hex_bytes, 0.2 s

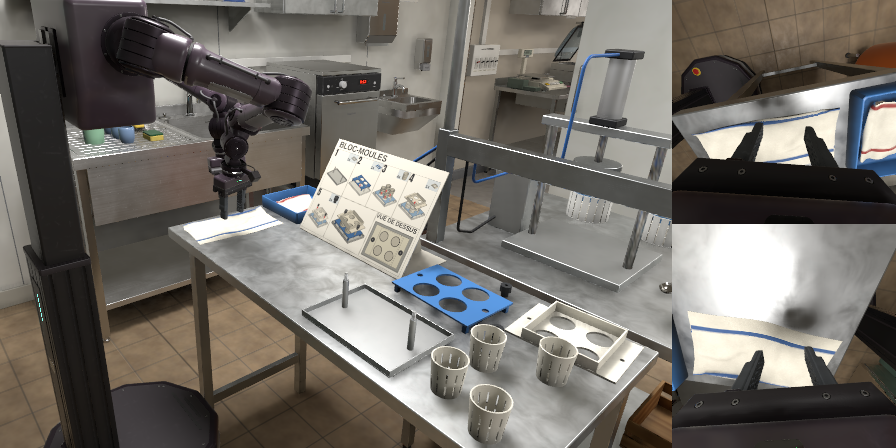R -280 563 1401, -8 99 10, -56 4 -82, 55. L -313 564 1557, 10 99 -7, 90 -6 43, 55. Base. Camera 1501, 2 39 92, 100 -4 0

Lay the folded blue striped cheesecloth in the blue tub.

82570E84C8027B89B780C76372A84582479E6507F4800800800
